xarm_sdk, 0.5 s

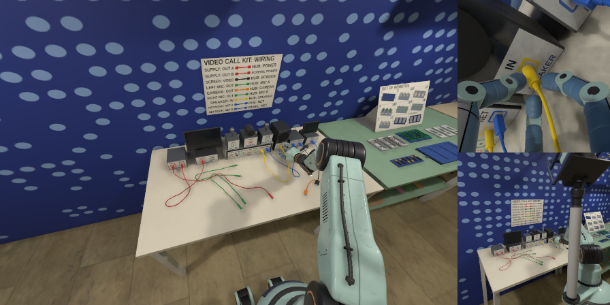R 685 -342 41, 91 1 -40, -40 -1 -91, 19, tips 0 -17 147, 15 9 147, -15 9 147. Base. Head -14 44. Camera 52 190 731, 70 -17 -69, -24 -97 0
arm.set_servo_cartesian([684.7, -341.6, 41.2, -113.8, -0.2, -89.5])
arm.set_gripper_position(113)
arm.move_thumb(0.0, -17.3, 146.8)
arm.move_index(15.0, 9.0, 146.6)
arm.move_middle(-15.1, 9.1, 146.6)
base.move(0.0, 0.0, 0.0)
head.move(-14.0, 43.9)

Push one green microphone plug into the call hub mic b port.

arm.set_servo_cartesian([643.4, -326.9, 74.9, -121.5, 4.8, -95.9])
arm.set_gripper_position(121)
arm.move_thumb(0.0, -18.4, 146.8)
arm.move_index(16.3, 9.2, 146.9)
arm.move_middle(-16.4, 9.9, 147.5)
base.move(0.2, 0.0, 0.0)
